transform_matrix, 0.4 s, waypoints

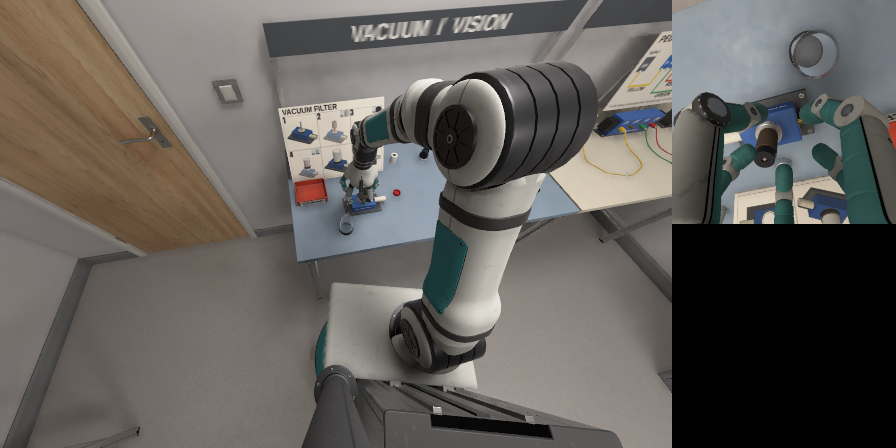R 508 150 141, 0 0 -100, 81 59 0, 57, tips 0 -37 146, 34 -11 146, 22 29 147, -21 29 146, -34 -11 146. Camera 8 193 785, 50 4 -87, 8 -100 0
matrix: -0.585 0.811 -0.004 0.508 0.811 0.585 -0.002 0.150 0.001 -0.005 -1.000 0.141; gripper: 0.057; thumb: 0.000 -0.037 0.146; index: 0.034 -0.011 0.146; middle: 0.022 0.029 0.147; ring: -0.021 0.029 0.146; little: -0.034 -0.011 0.146

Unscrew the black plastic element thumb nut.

matrix: -0.186 0.983 -0.005 0.528 0.983 0.186 -0.002 0.140 -0.001 -0.005 -1.000 0.138; thumb: 0.000 -0.036 0.146; middle: 0.021 0.029 0.146; ring: -0.021 0.029 0.147; little: -0.035 -0.011 0.146
